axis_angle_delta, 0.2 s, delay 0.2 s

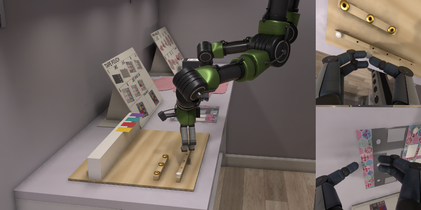R 456 -128 30, -5 20 -98, -22 95 21, 40, tips 0 -29 130, 12 28 130, -12 28 131. L 311 522 71, 0 0 -100, 49 -87 0, 2, tips 0 10 129, 12 -12 132, -12 -6 129. Base. Camera -81 1583 562, 40 -87 -29, -91 -41 -3

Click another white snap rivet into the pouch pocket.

right position: 0.0 -0.1 0.0; rotation: 1.00 -0.05 -0.04 0.1; gripper: 4.0; thumb: 0.0 0.0 0.0; index: 0.0 0.0 0.0; middle: 0.0 0.0 0.0
left position: 1.5 -15.3 0.4; rotation: -0.04 0.01 -1.00 5.2; gripper: 0.0; thumb: 0.0 -0.3 -0.2; index: 0.0 0.6 -0.3; middle: 0.0 0.0 0.0
base: 0.0 0.0 0.0
